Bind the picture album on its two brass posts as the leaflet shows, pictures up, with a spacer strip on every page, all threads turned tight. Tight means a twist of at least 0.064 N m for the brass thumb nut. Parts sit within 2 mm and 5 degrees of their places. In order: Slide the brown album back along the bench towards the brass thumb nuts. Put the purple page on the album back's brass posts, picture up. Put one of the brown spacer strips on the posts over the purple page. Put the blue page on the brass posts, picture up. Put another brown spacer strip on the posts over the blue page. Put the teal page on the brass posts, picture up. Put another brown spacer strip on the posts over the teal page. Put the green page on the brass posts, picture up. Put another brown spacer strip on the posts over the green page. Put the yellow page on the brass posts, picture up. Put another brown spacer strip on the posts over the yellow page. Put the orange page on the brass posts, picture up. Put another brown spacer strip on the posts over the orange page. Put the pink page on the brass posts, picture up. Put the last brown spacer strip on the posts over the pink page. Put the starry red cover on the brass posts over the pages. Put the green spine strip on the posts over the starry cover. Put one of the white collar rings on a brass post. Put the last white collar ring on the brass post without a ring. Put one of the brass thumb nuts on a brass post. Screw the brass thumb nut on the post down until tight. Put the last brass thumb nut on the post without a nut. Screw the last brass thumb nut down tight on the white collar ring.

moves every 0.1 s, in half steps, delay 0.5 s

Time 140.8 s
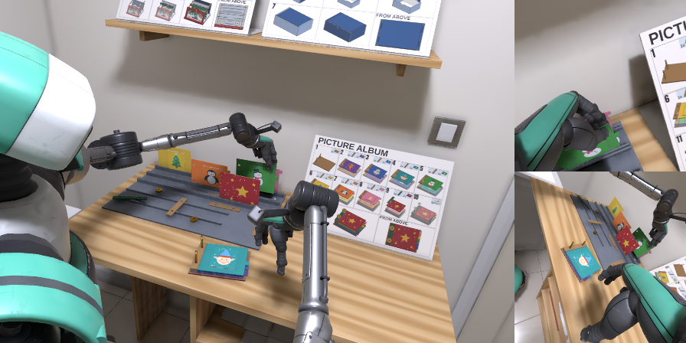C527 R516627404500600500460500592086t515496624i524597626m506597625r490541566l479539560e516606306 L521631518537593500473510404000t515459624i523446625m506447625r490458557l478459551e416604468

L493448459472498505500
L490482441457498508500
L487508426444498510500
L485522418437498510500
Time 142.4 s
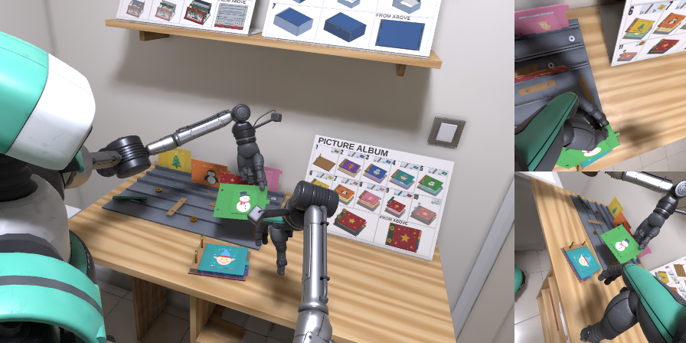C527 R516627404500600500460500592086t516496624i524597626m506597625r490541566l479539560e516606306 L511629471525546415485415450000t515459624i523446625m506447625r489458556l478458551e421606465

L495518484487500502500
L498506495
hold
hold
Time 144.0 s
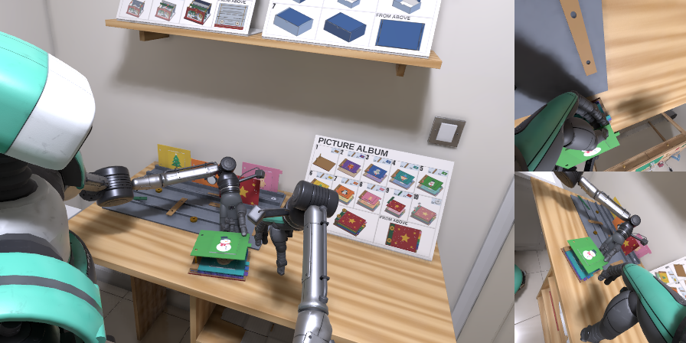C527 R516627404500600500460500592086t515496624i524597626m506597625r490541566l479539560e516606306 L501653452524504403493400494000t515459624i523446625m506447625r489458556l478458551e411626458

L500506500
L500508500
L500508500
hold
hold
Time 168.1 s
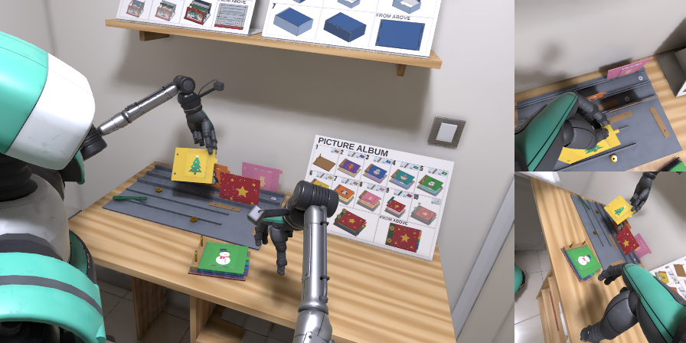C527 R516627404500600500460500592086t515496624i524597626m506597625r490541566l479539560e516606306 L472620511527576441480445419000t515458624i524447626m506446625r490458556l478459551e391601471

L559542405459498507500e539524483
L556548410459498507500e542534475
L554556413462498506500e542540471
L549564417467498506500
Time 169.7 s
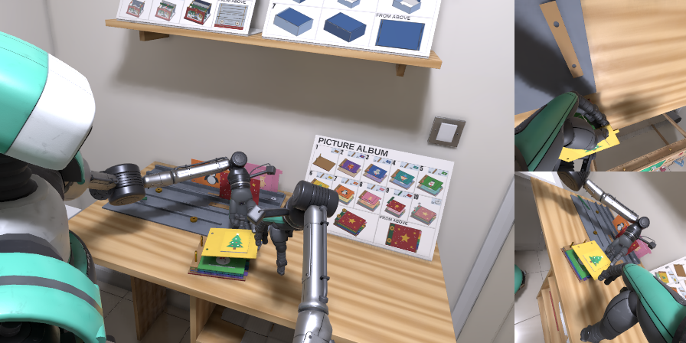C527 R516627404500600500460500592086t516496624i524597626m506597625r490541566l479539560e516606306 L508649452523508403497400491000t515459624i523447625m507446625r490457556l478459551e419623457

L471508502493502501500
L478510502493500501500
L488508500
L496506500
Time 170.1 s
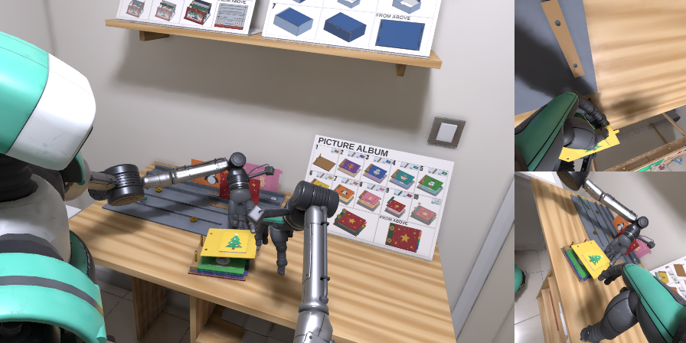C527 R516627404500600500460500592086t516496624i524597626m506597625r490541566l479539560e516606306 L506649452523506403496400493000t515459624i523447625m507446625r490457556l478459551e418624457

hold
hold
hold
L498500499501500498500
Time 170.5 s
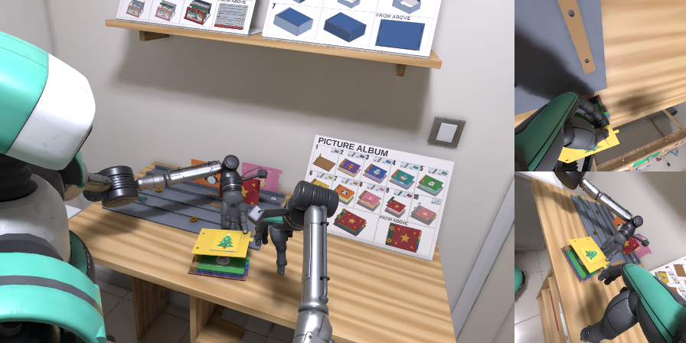C527 R516627404500600500460500592086t516496624i524597626m506597625r490541566l479539560e516606306 L501651452523501403497400498000t515458624i523447626m507446625r490457556l478459551e414625458

hold
L498504499501498498500
L500506500
L500508500
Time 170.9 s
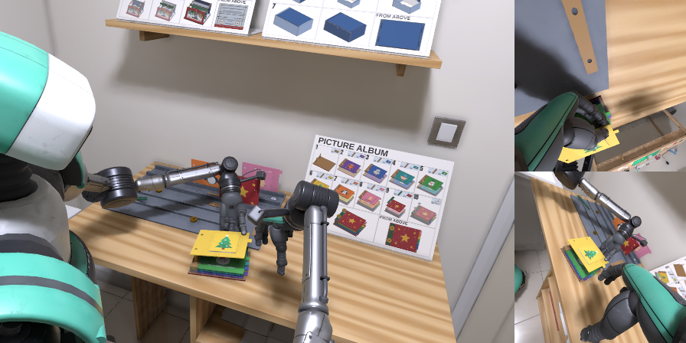C527 R516627404500600500460500592086t515496624i524597626m506597625r490541566l479539560e516606306 L501652452523501403497400499000t515458624i523447626m507446625r490457556l478459551e414626457

L500508500
hold
hold
hold
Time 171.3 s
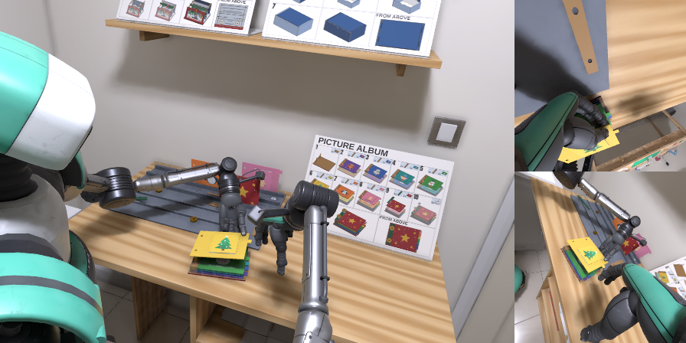C527 R516627404500600500460500592086t515496624i524597626m506597625r490541566l479539560e516606306 L500653452524501403496400498000t515458624i523447626m507446625r490457556l478459551e413626457

L499500497501500498500
L499500497503500495500
L498498499505502491500
L498496499505502487500
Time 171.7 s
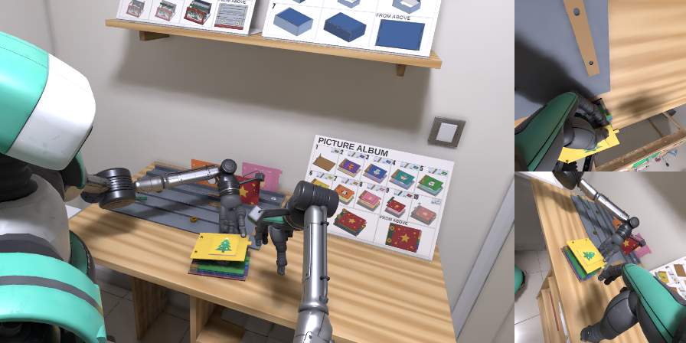C527 R516627404500600500460500592086t515496624i524597626m506597625r490541566l479539560e516606306 L500654452524501403496400498000t515458624i523447626m507446625r490457556l478459551e413627457

L497498498506500485500
L497498498507500488500
L498498499506500490500
L498500499504500493500t503487495i499506497m498507496
Lt501495499i500502499m499502499
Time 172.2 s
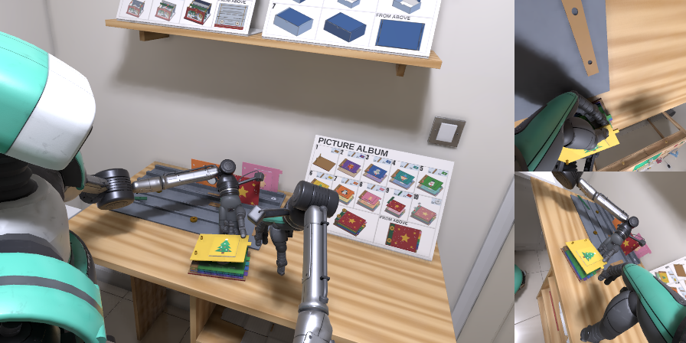C527 R516627404500600500460500592086t516496624i524597626m506597625r490541566l479539560e516606306 L500654452523502403492400496000t515458624i523447626m507446625r490457556l478459551e412627457

Lt500501500i500499500m501500500
Lt500501500i499499500m501499500
Lt500501500i499498500m501498500
Lt500502500i500498500m500497500
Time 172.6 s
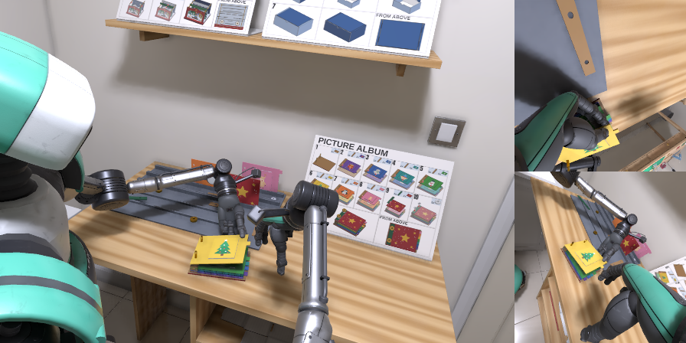C527 R516627404500600500460500592086t516496624i524597626m506597625r490541566l479539560e516606306 L500654452523504403483402491000t515458624i523447626m507446625r490457556l478459551e408628457

Lt500506500i500495500m500495500r500501501l500501501
Lm499496500r500501502l500501504
Lm499498500r500502506l500501503
Lr500501504l501501506
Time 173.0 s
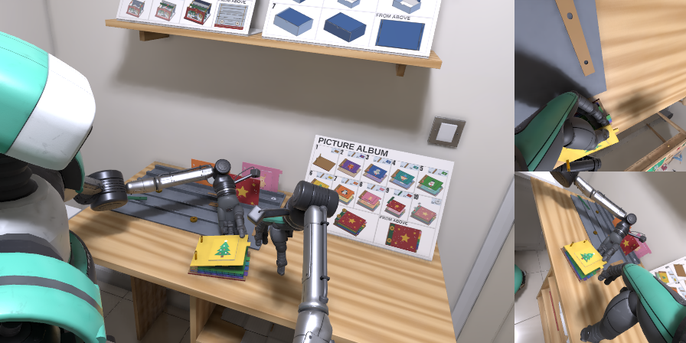C527 R516627404500600500460500592086t516496624i524597626m506597625r490541566l479539560e516606306 L500654452523505403481402491000t515461625i524445626m508445625r490457556l478459551e407628457

hold
Lr500500502l501501504
L501500498502500501500
L501500498505500503500r500500502
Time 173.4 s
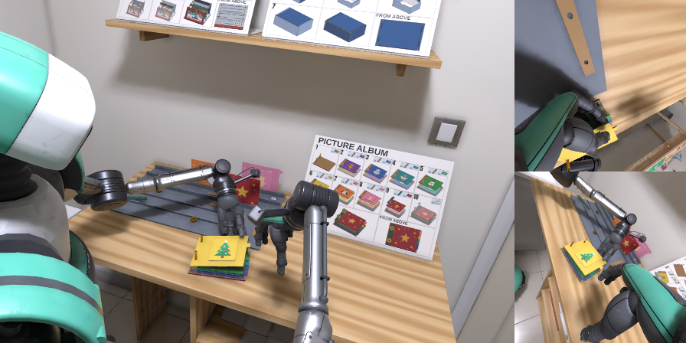C527 R516627404500600500460500592086t515496624i524597626m506597625r490541566l479539560e516606306 L500654452523505403482402491010t515465625i523441626m507440625r490458557l478459553e408628457

L500498500512498507500r500500502
L500498500521496512500r500500502
L501500498526496515500r500500502
L501500498528496516500
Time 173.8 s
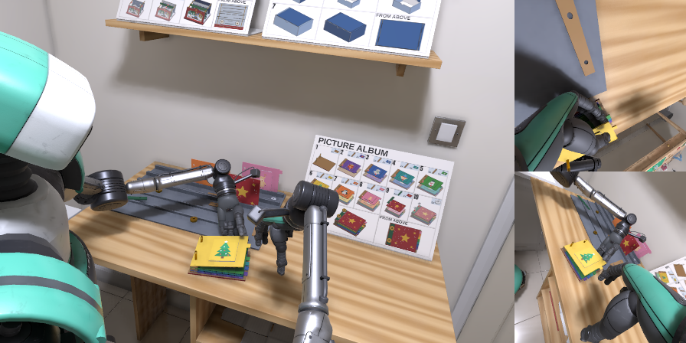C527 R516627404500600500460500592086t515496624i524597626m506597625r490541566l479539560e516606306 L500654452523505403482402491012t515466625i523440626m507440625r490459562l479461558e408628457

L502498504526496515500
L503496511523496513500
L503488520516498509500
L501476526
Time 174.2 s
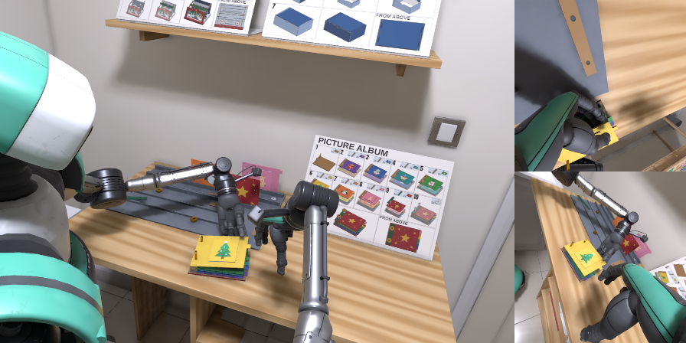C527 R516627404500600500460500592086t516496624i524597626m506597625r490541566l479539560e516606306 L500654451524515404487403482012t515466625i523440626m507440625r490459564l479461559e407627458

L503468527503500502500
L503470520
L501480510500500500500
L499490502
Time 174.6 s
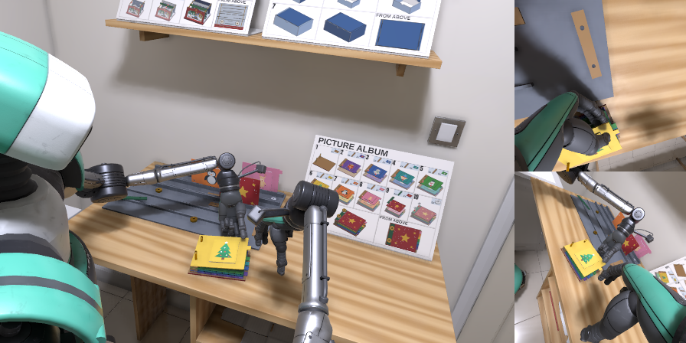C527 R516627404500600500460500592086t516496624i524597626m506597625r490541566l479539560e516606306 L500655452525535410498407464012t515466625i523440626m507440625r490459565l479461559e407624460

hold
hold
hold
Lt500501500i501498501m499501500
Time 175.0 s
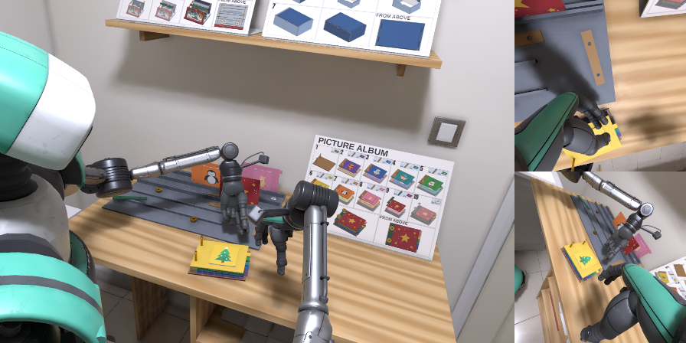C527 R516627404500600500460500592086t516496624i524597626m506597625r490541566l479539560e516606306 L501650458524539411500408460012t515466625i523440626m507440625r490459565l479461559e410621462

Lt499511502i500487503m499508494
Lt499527502i497471502m499518476
Lt500536499i493463498m500515461
Lt501533496i495470495m501506461
Lt501521496i495484495m501500478
Lm500500492
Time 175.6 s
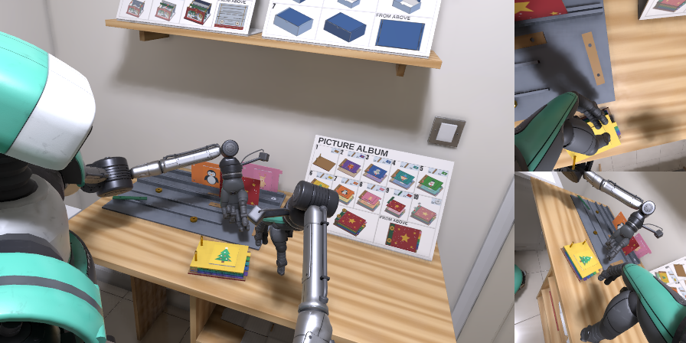C527 R516627404500600500460500592086t516496624i524597626m506597625r490541566l479539560e516606306 L501649458524539411500408460012t515467625i523439626m506440625r490459565l479461559e410621462

Lm500499496
Lm500499497
hold
hold
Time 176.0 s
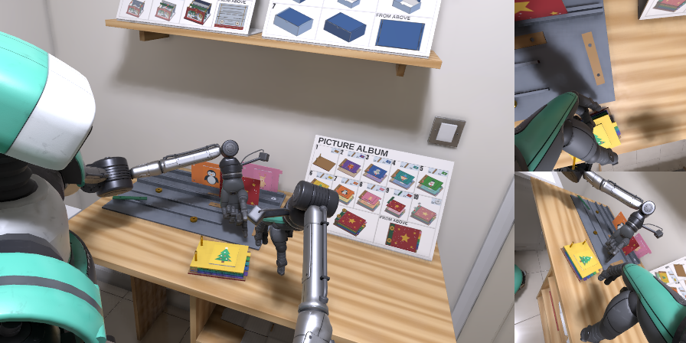C527 R516627404500600500460500592086t516496624i524597626m506597625r490541566l479539560e516606306 L501649458524539411500408460058t515502625i518400626m506458585r490459565l479461559e410621462

hold
L502500504505508496500t500490501i500505500
L507502508510518490500t500484501i500510500
L512506516518530485500t500486499i500509500
L514508520526542478500t500489493i500505497
L515510522533548475500t500488486i499507489
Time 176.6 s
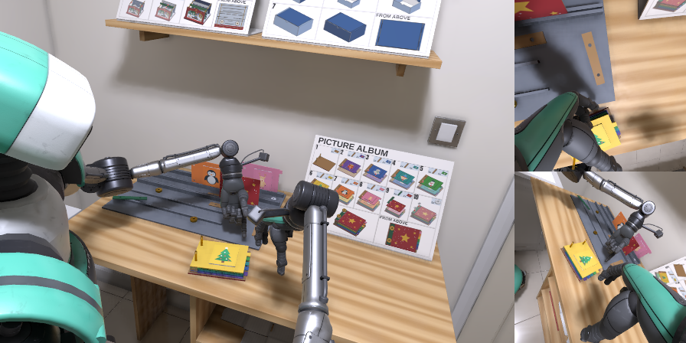C527 R516627404500600500460500592086t515496624i524597626m506597625r490541566l479539560e516606306 L501649458524539411500408460070t515513623i516398625m506456574r490459565l479461559e410621462

L517510523534552473500t500490485i500511482
L517510523534552473500t501490489i501510485
L516512521534552473500t501489495i502510493
L513512521532552472500t500497499i500501499
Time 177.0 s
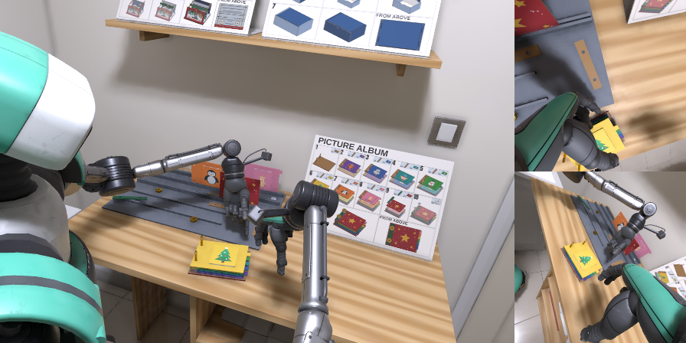C527 R516627404500600500460500592086t516496624i524597626m506597625r490541566l479539560e516606306 L502650460515544411488412454050t515498624i516409626m506456574r490459565l479461559e412620462

L513512521532552472500t500497499i500504499m500500498r500500499l500500499
L513510521534552473500t500499500i500504500m500499500r500500501l500499500
L512510519534552473500i501505500m500500501l500500501
L512512519532552472500t500499500m500500501l500500501
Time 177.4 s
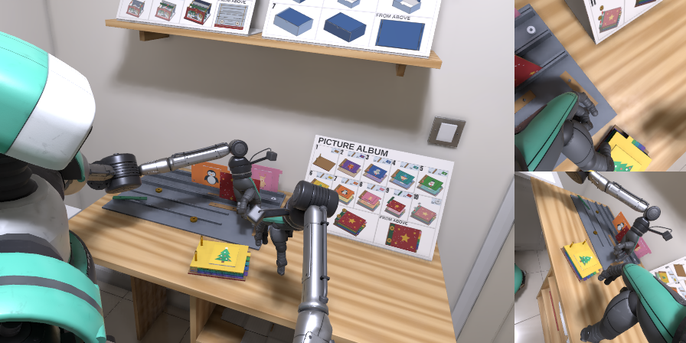C527 R516627404500600500460500592086t515496624i524597626m506597625r490541566l479539560e516606306 L505653465494563423453430446029t516484608i516422609m506456574r490459566l479461559e416617462

L511514520532552472500i500502499e485498506
L510514519533554475500t501495498i501505498m500500497r500500497l500500498
L510512519533552475500t500501500i500501500m500501500r500500499l500500499
L508514518531550474500t500500501i499499501m500500501
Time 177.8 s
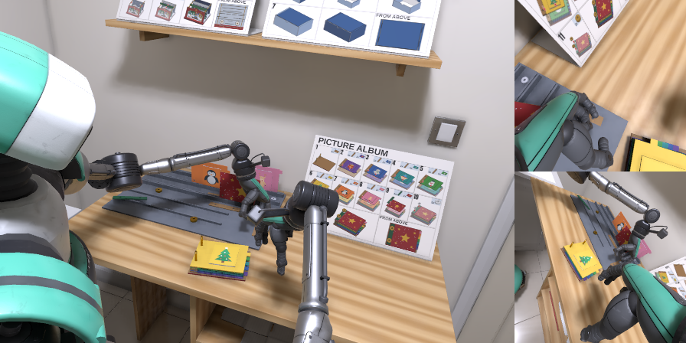C527 R516627404500600500460500592086t516496624i524597626m506597625r490541566l479539560e516606306 L508656470483582445422455457021t516478606i517428607m506456573r490460565l479461559e416617462

L508512518528548475500t500501501i499497501r500500501
L504510514522538481500
L504506509514524487500
L502504505507512492500
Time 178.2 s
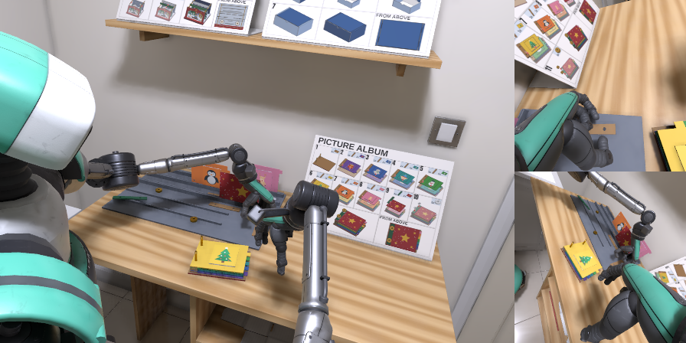C527 R516627404500600500460500592086t516496624i524597626m506597625r490541566l479539560e516606306 L510659476485595474403480484016t517476606i517432607m506456574r490459566l479461560e414617463

hold
hold
hold
L498506499
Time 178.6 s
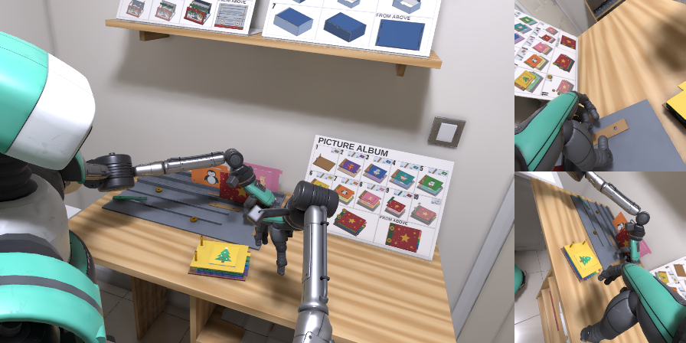C527 R516627404500600500460500592086t516496624i524597626m506597625r490541566l479539560e516606306 L513662480497600497401497515017t517476607i517430608m506456574r490460565l478461559e411618463

L496516500499498502500
L495526502
L495530502
L496522500500498500500
